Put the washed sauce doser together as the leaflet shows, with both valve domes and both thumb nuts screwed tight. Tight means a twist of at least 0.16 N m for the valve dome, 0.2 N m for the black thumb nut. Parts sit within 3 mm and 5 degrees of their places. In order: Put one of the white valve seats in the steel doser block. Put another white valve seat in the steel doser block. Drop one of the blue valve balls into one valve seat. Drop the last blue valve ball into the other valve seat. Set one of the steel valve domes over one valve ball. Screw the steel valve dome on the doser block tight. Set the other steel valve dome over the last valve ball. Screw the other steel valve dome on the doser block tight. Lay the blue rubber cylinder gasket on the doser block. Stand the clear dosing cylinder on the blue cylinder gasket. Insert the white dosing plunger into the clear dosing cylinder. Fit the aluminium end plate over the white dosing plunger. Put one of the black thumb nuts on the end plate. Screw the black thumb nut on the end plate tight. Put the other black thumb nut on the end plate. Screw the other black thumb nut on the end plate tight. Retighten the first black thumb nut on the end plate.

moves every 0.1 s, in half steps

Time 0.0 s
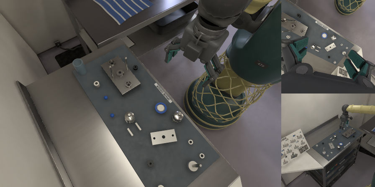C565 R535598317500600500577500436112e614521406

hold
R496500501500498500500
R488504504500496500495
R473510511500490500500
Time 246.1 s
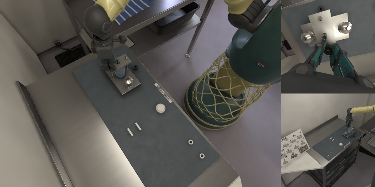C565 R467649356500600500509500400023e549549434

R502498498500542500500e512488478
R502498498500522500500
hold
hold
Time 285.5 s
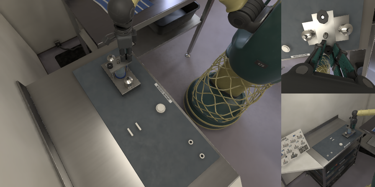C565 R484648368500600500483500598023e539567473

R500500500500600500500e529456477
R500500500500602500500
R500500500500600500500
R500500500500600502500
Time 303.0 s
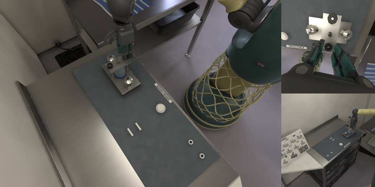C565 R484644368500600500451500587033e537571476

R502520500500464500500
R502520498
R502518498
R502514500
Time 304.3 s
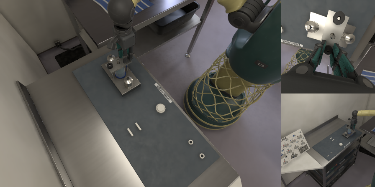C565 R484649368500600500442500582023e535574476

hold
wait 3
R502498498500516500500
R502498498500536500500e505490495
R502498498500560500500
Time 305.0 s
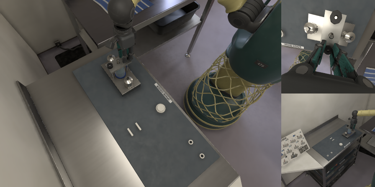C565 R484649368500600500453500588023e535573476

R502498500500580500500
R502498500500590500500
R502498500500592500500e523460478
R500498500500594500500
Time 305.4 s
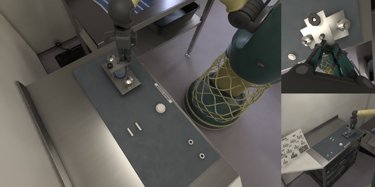C565 R484649368500600500515500599023e540565472

R500498500500594500500
R500498500500592500500e529456469
R500498500500592500500
R500498500500592500500
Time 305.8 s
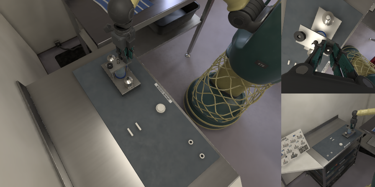C565 R484649368500600499575500566023e546555465

R500498500502592500500e535456456
R502498500502592500500
R502498500502588500500
R502498500502570500500
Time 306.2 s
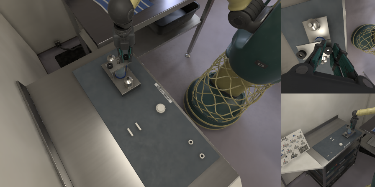C565 R484649368500600499600500505023e554546455

R502500500502546500500
R502500500502522500500
R502500500502508500500
hold
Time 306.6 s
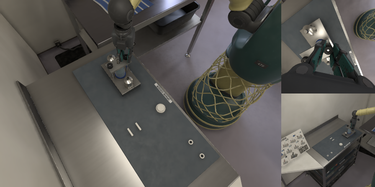C565 R484649368500600499599500483023e557543451

hold
hold
R502498500502514500500
R502498500502532500500e509490482
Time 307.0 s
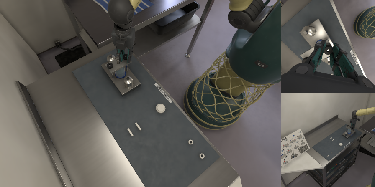C565 R484649368500600500598500479023e558542450

R502498498502550500500
R502498500500560500500
R502498498500566500500
R502498500500566500500
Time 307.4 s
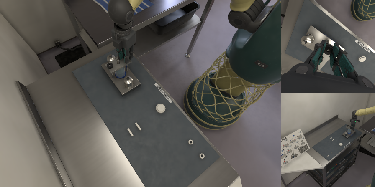C565 R484649368500600500576500435023e563538442

R502498500500556500500
R502500500502540500500
R502498500500522500500
hold
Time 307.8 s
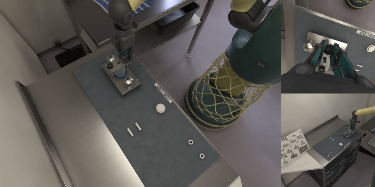C565 R484649368500600500558500418023e567535435

hold
hold
hold
R502500500500516500500
R502500500500534500500
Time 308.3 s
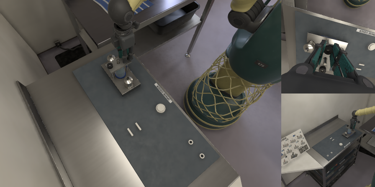C565 R484649368500600500551500414023e568534434

R504498499500550500500
R504498499500560500500e525490455
R504498499500566500500
R504498497500566500500
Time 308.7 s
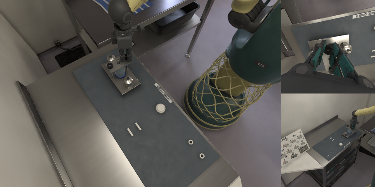C565 R484649368500600500508500400023e573532425

R504498497500556500500
R502498498500542500500
R502498500500522500500
hold
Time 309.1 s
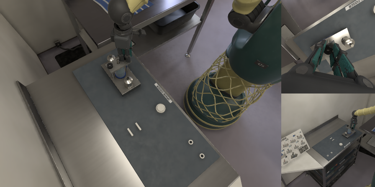C565 R484649368500600500483500401023e577531417

hold
hold
hold
R502498498500516500500
R502498498500534500500
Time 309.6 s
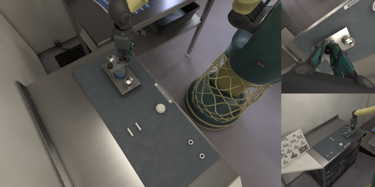C565 R484649368500600500479500402023e577531415

R504498497500550500500
R502498500500558500500
R502498498500552500500
R502498498500540500500e511502470
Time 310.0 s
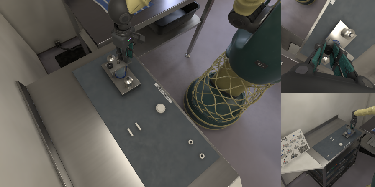C565 R484649368500600500441500419023e582531406

R502498498500522500500
R502498498500508500500
hold
hold
hold
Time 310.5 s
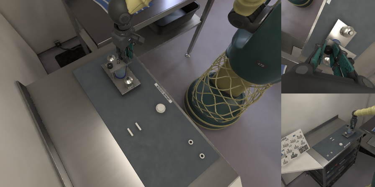C565 R484649368500600500436500423023e582531404

R502498498500516500500
R504498497500532500500
R504498497500548500500
R504498497500558500500
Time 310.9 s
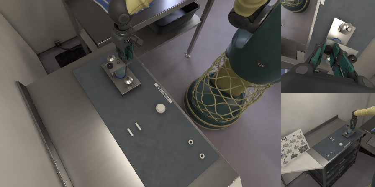C565 R484649368500600500421500439023e585532398

R502498498500552500500
R502500498500540500500
R502500498500522500500
R502498498500508500500
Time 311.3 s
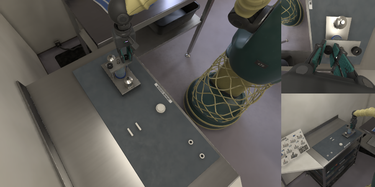C565 R484649368500600500407500464023e587534391

hold
hold
hold
R502500498500516500500
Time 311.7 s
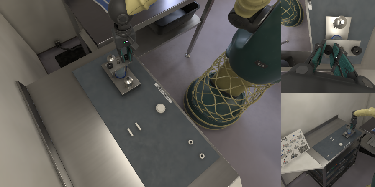C565 R484649368500600500406500467023e588534391

R502500498500532500500
R502500498500538500500
R502500498500540500500
R502498498500540500500
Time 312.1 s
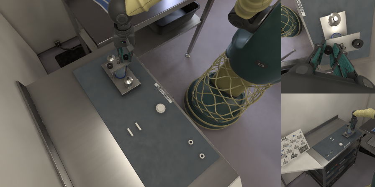C565 R484649368500600500400500491023e590536384

R502498498500536500500
R502498498500522500500
hold
hold
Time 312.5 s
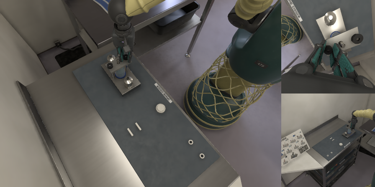C565 R484649368500600500400500509023e591537380

hold
hold
R502498500500514500500
R502498500500530500500
R502498500500540500500
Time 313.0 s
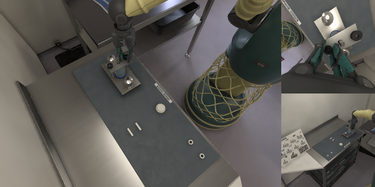C565 R484649368500600500402500519023e592538378

R502498500500542500500
R502498500500540500500
R502498498500536500500
R502498500500522500500
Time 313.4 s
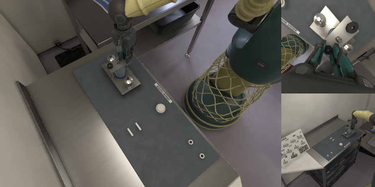C565 R484649368500600500413500549023e594541371

hold
hold
hold
hold
R502498500500516500500
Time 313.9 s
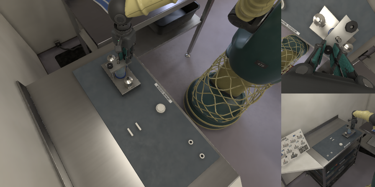C565 R484649368500600500413500550023e594541370

R502498500500532500500
R502498500500540500500
R502498500500540500500
R500498500500540500500
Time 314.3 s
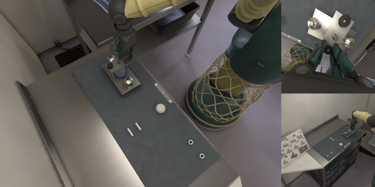C565 R484649368500600500429500570023e595545365

R500500500500536500500
R500500500500524500500
hold
hold
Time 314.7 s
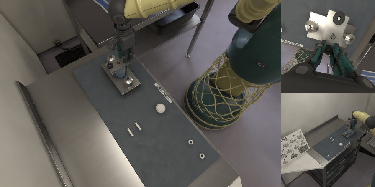C565 R484649368500600500442500582023e596547362

hold
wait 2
R500498500500516500500
R502498500500532500500
R502498498500540500500
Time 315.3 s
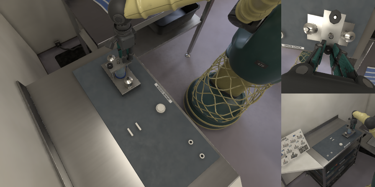C565 R484649368500600500454500589023e596548360

R502498498500542500500
R502498500500542500500
R502498500500538500500
R502498500500526500500
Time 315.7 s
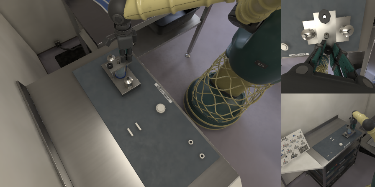C565 R484649368500600500479500598023e597552355

hold
hold
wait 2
R502498500500506500500
R502498500500510500500
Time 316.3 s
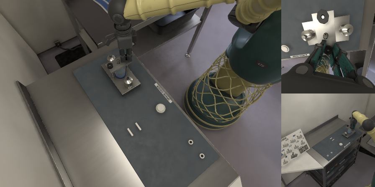C565 R484649368500600500482500598023e597552354

R502498500500512500500
R502498500500512500500
R502498500500510500500
hold
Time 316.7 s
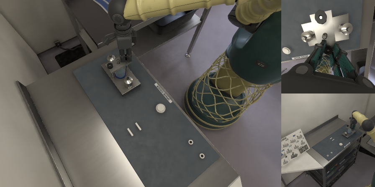C565 R484649368500600500487500599023e597553353

hold
hold
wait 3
R502498500500502500515
R502498500500502500510
